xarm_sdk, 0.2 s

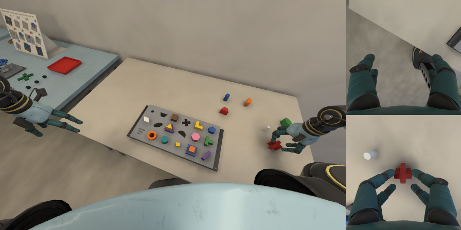R 244 -523 55, 0 1 -100, -90 -44 -1, 33, tips 19 -25 131, 19 24 132, -19 24 131, -19 -25 131. L 378 398 165, 0 0 -100, 0 -100 0, 112, tips 19 66 131, 19 -66 131, -19 -66 131, -19 66 131. Base. Camera 122 -9 561, 55 -7 -83, -13 -99 0
right.set_servo_cartesian([243.7, -522.6, 55.0, -179.7, 0.2, -63.8])
right.set_gripper_position(251)
right.move_thumb(18.8, -24.8, 130.9)
right.move_index(18.6, 24.4, 131.5)
right.move_middle(-18.6, 24.5, 131.0)
right.move_ring(-18.6, -24.6, 131.5)
left.set_servo_cartesian([377.6, 397.7, 164.8, -179.9, 0.1, 0.0])
left.set_gripper_position(850)
left.move_thumb(18.6, 66.1, 131.0)
left.move_index(18.6, -66.1, 131.0)
left.move_middle(-18.6, -66.1, 131.0)
left.move_ring(-18.6, 66.1, 131.0)
base.move(0.0, 0.0, 0.0)

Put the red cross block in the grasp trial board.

right.set_servo_cartesian([243.1, -523.3, 52.8, -179.8, 0.0, -63.8])
right.set_gripper_position(247)
right.move_thumb(18.7, -24.0, 131.2)
right.move_index(18.6, 24.3, 131.6)
right.move_middle(-18.6, 24.0, 131.3)
right.move_ring(-18.6, -24.1, 131.0)
left.set_servo_cartesian([377.4, 398.0, 164.7, -179.9, 0.2, 0.0])
base.move(0.0, 0.1, 0.0)
